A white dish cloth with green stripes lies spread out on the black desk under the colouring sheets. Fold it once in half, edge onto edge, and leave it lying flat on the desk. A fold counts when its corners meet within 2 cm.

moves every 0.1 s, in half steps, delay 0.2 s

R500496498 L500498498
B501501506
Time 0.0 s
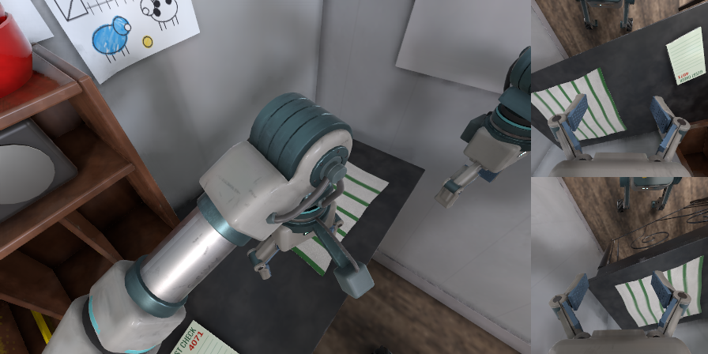C549 R579595320500600500411500454096e650576329 L504591292500600500411500454096e450572245

B502504520
B504507538
R491496494 L491498494 B506509550
R491496493 B507511555
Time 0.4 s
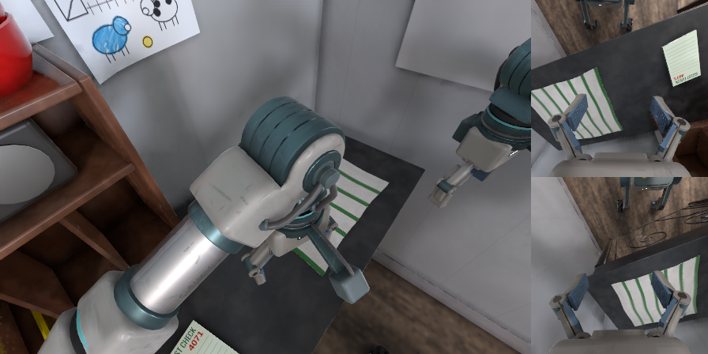C549 R575595320499600500413499451096e646576331 L501591289499600500413499451096e449572241

B506510550
B504507538
B502502520
hold
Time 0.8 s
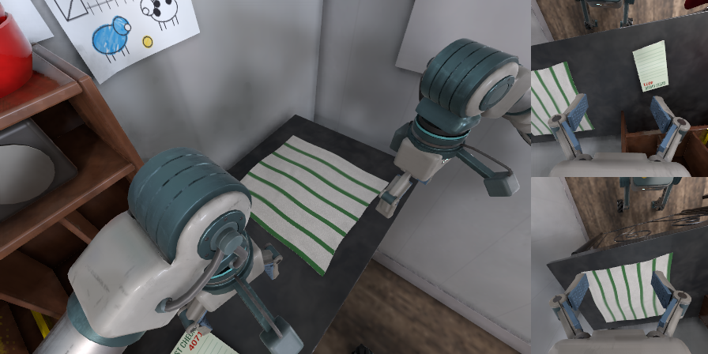C549 R550595317501600500421500438096e621576340 L482592276500600500421500438096e440572221

L511496505
hold
hold
hold
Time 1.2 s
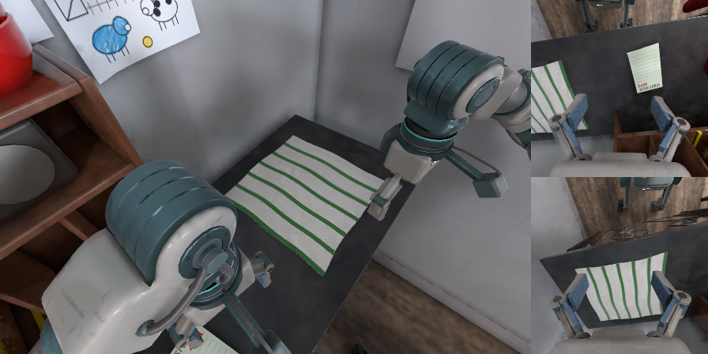C549 R549595318500600500423500437096e616576341 L482591275500600500423500437096e439572217

R501498503500492500497 L504498500500492500497 B500500500
R503502508500486500495e510498498 L511500505500486500495e505486504
R506504511500482500500e517490497 L515500511500482500500e508472502
R505504513500480500497e518488495 L515498511500478500497e506468501
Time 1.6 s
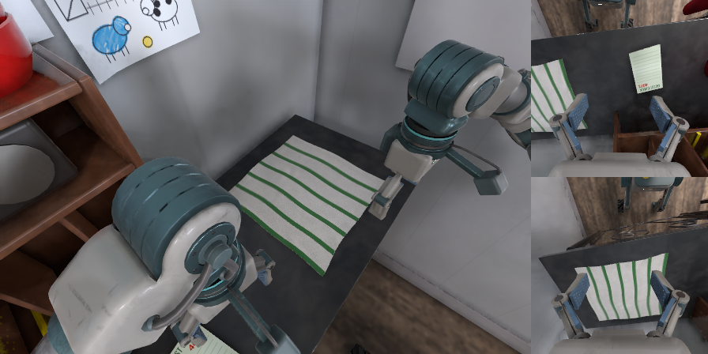C549 R549595318500600500425500434092e616577341 L482592275500600500425500434092e439572218

R504506515500476500500e520490496 L515500511502476501500e506468501
R505508518502474501497e518492495 L516502512503476499497e510470498
R507506519502474501500e518492495 L518504513501474498500e513466501
R507506519500472500497e518490495 L519506516500472500497e516466508
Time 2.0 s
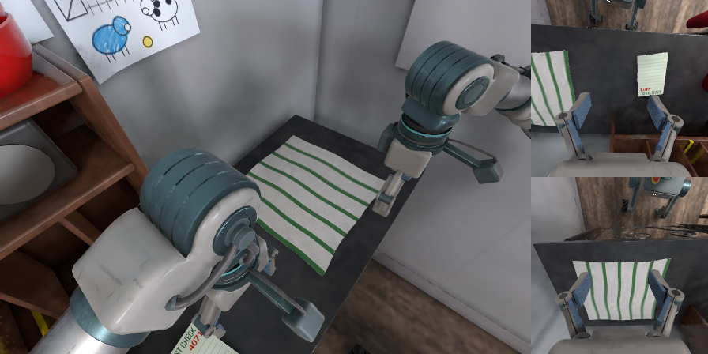C549 R550597322500600499437500422087e621574340 L485592278499600500437499422087e441565217

R506508520500470500500e518490495 L523506517502470501500e514480513
R508510521500468500500e515494496 L525504518503468499500e511494518
R508510521502466501500e512502499 L525508518501466498500e513498524
R505510522502468501495 L524510520500466500495e515496525
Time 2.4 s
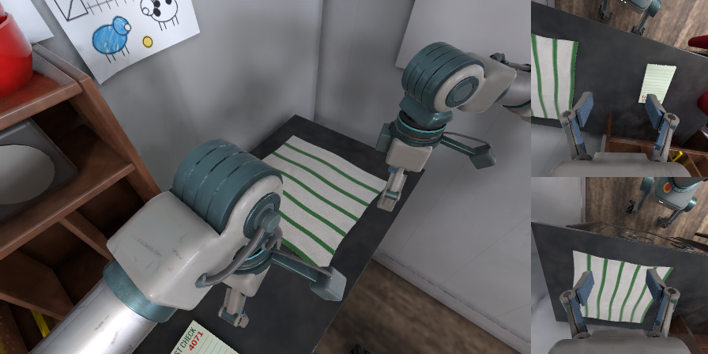C549 R552600327500600499455500410083e625572339 L490594282500600500455500411082e444558219

R507510523500466500500 L523512522500466500500
R507508523500466500497 L524512520503466499497
R509508524502466501500 L525514518502466501500
R507508523502464501497 L525514518500464500497
